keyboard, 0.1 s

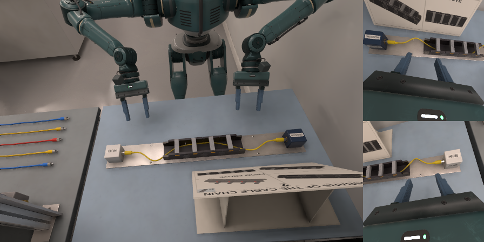R -204 549 416, 10 73 -68, -99 1 -13, 60. L 192 547 431, -7 73 -68, -100 -1 9, 60. Base. Camera 673, -7 82 57, 100 8 0

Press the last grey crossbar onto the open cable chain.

-
